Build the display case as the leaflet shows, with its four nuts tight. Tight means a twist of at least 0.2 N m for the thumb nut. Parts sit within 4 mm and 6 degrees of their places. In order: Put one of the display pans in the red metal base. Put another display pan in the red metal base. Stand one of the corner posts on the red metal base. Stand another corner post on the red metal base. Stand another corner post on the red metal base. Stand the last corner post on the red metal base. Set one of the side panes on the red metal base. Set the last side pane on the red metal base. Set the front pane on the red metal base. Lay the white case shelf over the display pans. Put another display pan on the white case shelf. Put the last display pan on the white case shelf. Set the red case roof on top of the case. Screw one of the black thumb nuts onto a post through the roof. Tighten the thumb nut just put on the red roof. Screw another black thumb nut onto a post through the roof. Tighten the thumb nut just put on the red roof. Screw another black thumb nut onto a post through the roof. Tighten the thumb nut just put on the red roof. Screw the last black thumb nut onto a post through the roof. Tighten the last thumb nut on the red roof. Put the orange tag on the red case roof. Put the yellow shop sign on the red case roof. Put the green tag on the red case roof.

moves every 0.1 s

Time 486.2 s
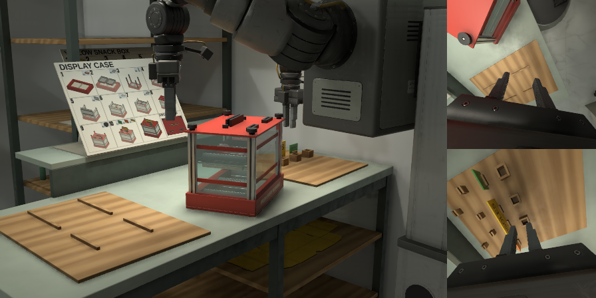C513 R556579690500600500562500422020e604488659 L469547543500600500504500400049e446461489

L500500500
hold
R502500500 B500500501
L500500499 B500500503
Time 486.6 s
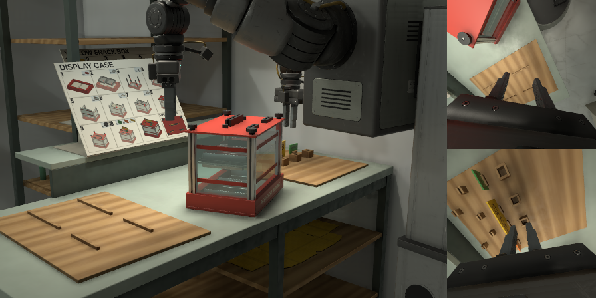C513 R556579690500600500563500422020e605488659 L469547543500600500504500400049e446461489

R504500501500501500500 L500499497 B500500506
R504499501 L499499495500499500500 B500500509
R506499501500501500500 L499500494 B500500511
R508499501500501500500 L499500494500499500500 B500500513
